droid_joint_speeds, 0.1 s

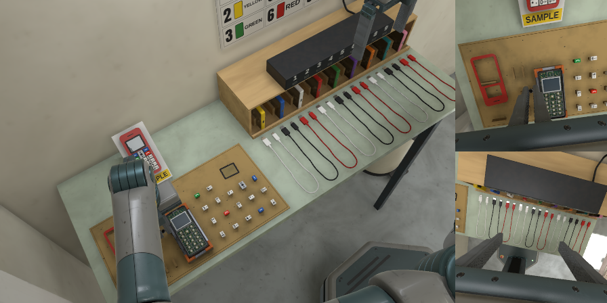R joints 115 29 -86 106 -65 98 -100, 513 -93 276, 0 0 -100, 0 -100 0, 128. L joints 97 75 -99 99 -89 87 19, 539 539 45, 0 0 -100, -9 -100 0, 10. Torso joints 657. Base. Camera 155 559 904, 46 -27 -85, -60 -80 -7

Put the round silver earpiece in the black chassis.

[0.01, -0.01, 0.00, 0.00, 0.01, 0.00, 0.01, 0.00, 0.09, -0.18, -0.18, 0.04, 0.04, -0.12, 0.20, 1.00, -0.001, 0.000, 0.000, 0.00]
